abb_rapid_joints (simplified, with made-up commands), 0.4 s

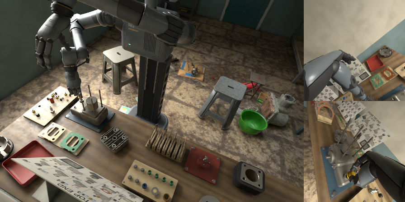R joints -5 69 -19 137 53 -54 10, 444 -217 93, 0 -1 -100, 77 64 -1, 3, tips 17 33 123, 25 61 125, 6 45 63, -14 43 56. L joints 112 29 -65 64 -105 91 -122, 580 -112 455, 0 0 -100, -100 0 0, 96, tips 17 13 122, 29 -106 123, 6 -107 125, -18 -107 121. Torso joints 685. Base. Camera 946 400 832, -65 -24 -72, -43 90 9
T_ROB_R: MoveAbsJ [-4.6,69.3,-18.5,136.7,53.2,-54.0,10.1], v10, fine, tool0;
T_ROB_R: g_MoveTo 3.4;
T_ROB_R: Set_thumb [17.0,33.1,123.3];
T_ROB_R: Set_index [24.7,60.7,124.8];
T_ROB_R: Set_middle [5.6,45.3,62.8];
T_ROB_R: Set_ring [-13.6,43.2,56.0];
T_ROB_L: MoveAbsJ [111.9,29.1,-65.4,64.2,-104.6,91.1,-122.0], v10, fine, tool0;
T_ROB_L: g_MoveTo 96.0;
T_ROB_L: Set_thumb [16.8,12.6,122.0];
T_ROB_L: Set_index [29.1,-106.0,123.5];
T_ROB_L: Set_middle [5.6,-106.9,124.6];
T_ROB_L: Set_ring [-18.0,-107.0,121.0];
Set_torso [684.7];
Set_base [0.0,0.0,0.0];

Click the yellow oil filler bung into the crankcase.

T_ROB_R: MoveAbsJ [-4.3,68.5,-19.7,136.1,52.0,-53.7,10.1], v20, fine, tool0;
T_ROB_R: g_MoveTo 0.0;
T_ROB_R: Set_thumb [20.7,44.0,120.0];
T_ROB_R: Set_index [23.6,49.8,120.8];
T_ROB_R: Set_middle [5.6,45.2,62.4];
T_ROB_R: Set_ring [-13.5,43.5,56.1];
